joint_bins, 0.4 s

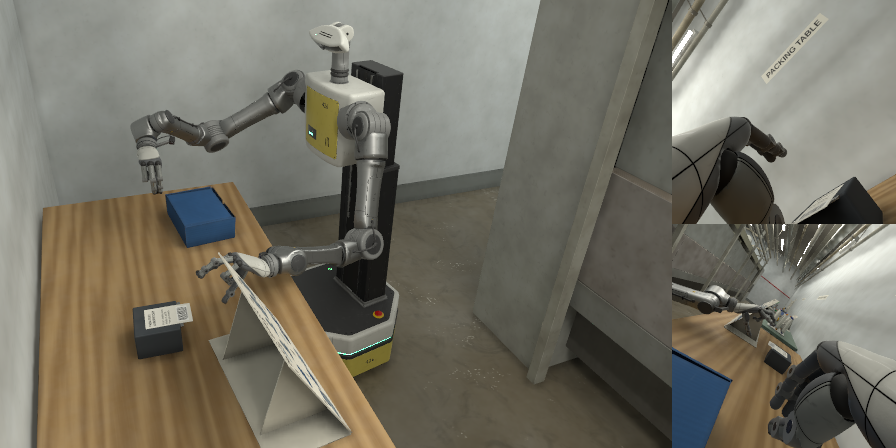R joints 51 27 -22 88 83 -69 -33, 727 -36 163, 11 41 -91, 23 88 42, 8, tips 17 38 134, 26 62 135, 7 62 135, -11 44 72. L joints 13 26 6 91 6 -8 19, 746 486 118, 88 5 -48, -48 -4 -88, 104, tips 9 10 133, 25 -108 136, 7 -112 135, -11 -44 75. Torso joints 656. Base. Camera 1156 1636 1009, -49 -71 -50, -84 54 5

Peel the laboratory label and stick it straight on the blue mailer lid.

128 128 128 128 128 128 128 20 128 128 128 128 128 128 128 128 128 128 128 128 129 128 128 125 128 131 127 220 129 120 129 127 133 129 128 134 128 128 127 127 128 128 128 128
